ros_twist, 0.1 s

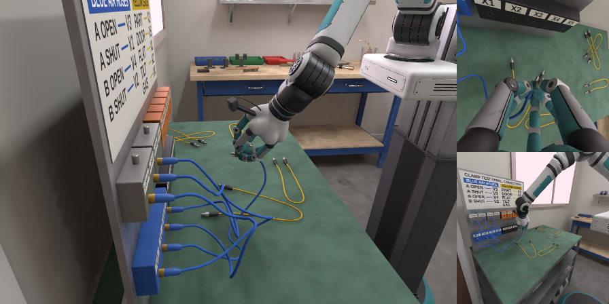R 606 341 194, 49 -32 -81, -69 -71 -14, 6, tips 0 -10 145, 9 -3 144, 4 6 144, -5 14 146, -11 -8 146. Base. Camera 638 1001 520, 1 -90 -45, -100 -1 1

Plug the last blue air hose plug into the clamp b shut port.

twist: {linear: {x: 0.015, y: 0.100, z: 0.105}, angular: {x: 0.03, y: -0.03, z: 0.75}}
gripper: {position: 0.000}
thumb: {thumb_x: 0.000, thumb_y: -0.014, thumb_z: 0.005}
index: {index_x: 0.019, index_y: -0.004, index_z: 0.010}
middle: {middle_x: 0.010, middle_y: 0.015, middle_z: 0.010}
ring: {ring_x: -0.015, ring_y: 0.020, ring_z: 0.010}
little: {little_x: -0.019, little_y: -0.005, little_z: 0.014}
cmd_vel: {linear: {x: 0.000, y: 0.000}, angular: {z: 0.00}}
